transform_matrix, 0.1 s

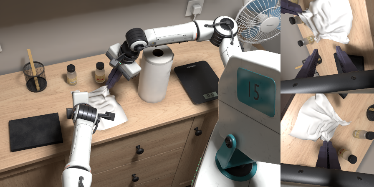R 552 -301 954, 32 6 -95, 88 -38 27, 2. L 604 -143 955, 44 -53 -73, -38 62 -68, 53. Camera 176 516 1962, 19 -62 -76, -92 -39 9
right matrix: 0.344 0.884 0.317 0.552 0.923 -0.380 0.056 -0.301 0.170 0.274 -0.947 0.954; gripper: 0.002
left matrix: -0.815 -0.378 0.439 0.604 -0.574 0.624 -0.530 -0.143 -0.074 -0.684 -0.726 0.955; gripper: 0.053

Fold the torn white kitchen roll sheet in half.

right matrix: 0.345 0.883 0.317 0.552 0.923 -0.380 0.055 -0.301 0.170 0.274 -0.947 0.954; gripper: 0.000
left matrix: -0.839 -0.181 0.514 0.579 -0.443 0.776 -0.449 -0.146 -0.318 -0.604 -0.731 0.944; gripper: 0.061
